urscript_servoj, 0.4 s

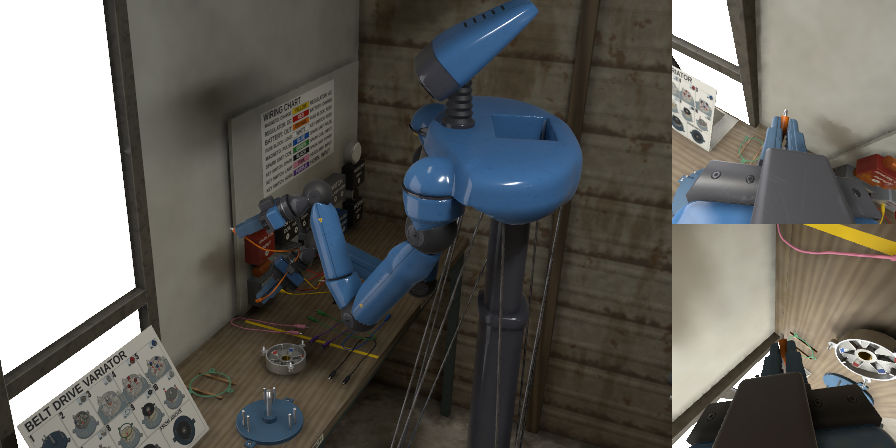R joints -5 -3 121 17 -73 88, 542 -116 161, 67 34 -66, -71 0 -71, 10. L joints -37 28 129 -35 -101 15, 561 7 426, 88 4 -48, 5 -100 0, 10. Torso joints 713. Base. Camera 103 1766 1256, 11 -91 -41, -99 -12 1
servoj([-0.0798, -0.0570, 2.1192, 0.3004, -1.2701, 1.5381]) # right
rq_move(227) # right
servoj([-0.6520, 0.4897, 2.2591, -0.6150, -1.7565, 0.2573]) # left
rq_move(227) # left
set_torso([0.713])
set_base([0.000, 0.000, 0.0000])

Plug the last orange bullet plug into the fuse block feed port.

servoj([-0.0998, -0.0300, 2.1598, 0.2073, -1.3802, 1.3432]) # right
rq_move(254) # right
servoj([-0.6207, 0.4178, 2.2841, -0.5659, -1.7572, 0.2673]) # left
rq_move(255) # left
set_base([0.000, 0.000, 0.0006])
